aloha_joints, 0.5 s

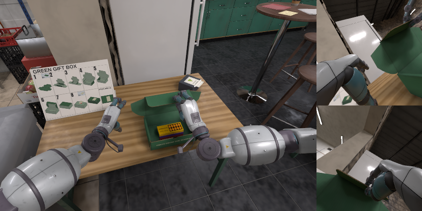R joints 61 41 -84 116 -68 -78 103, 678 -49 1012, 97 5 -25, 25 1 97, 0, tips 23 49 153, 33 67 155, 7 68 154. L joints 65 60 -76 104 -52 -23 119, 763 216 904, 64 -29 -71, -64 30 -71, 119, tips 21 14 152, 30 -130 154, 6 -130 155. Torso joints 509. Base. Camera 159 186 1505, 71 -20 -68, -28 -96 -1
[1.127, 1.048, -1.328, 1.815, -0.906, -0.401, 2.081, 1.00, 0.021, 0.014, 0.152, 0.030, -0.130, 0.154, 0.006, -0.130, 0.155, 1.063, 0.715, -1.465, 2.031, -1.195, -1.354, 1.803, 0.00, 0.023, 0.049, 0.153, 0.033, 0.067, 0.155, 0.007, 0.068, 0.154, 0.509, 0.000, 0.000, 0.000]

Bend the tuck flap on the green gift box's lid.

[1.128, 1.047, -1.327, 1.812, -0.906, -0.399, 2.082, 1.00, 0.021, 0.014, 0.152, 0.030, -0.130, 0.154, 0.006, -0.130, 0.155, 1.054, 0.702, -1.476, 1.991, -1.249, -1.361, 1.834, 0.00, 0.023, 0.056, 0.151, 0.030, 0.063, 0.153, 0.006, 0.067, 0.153, 0.509, 0.000, 0.000, 0.000]
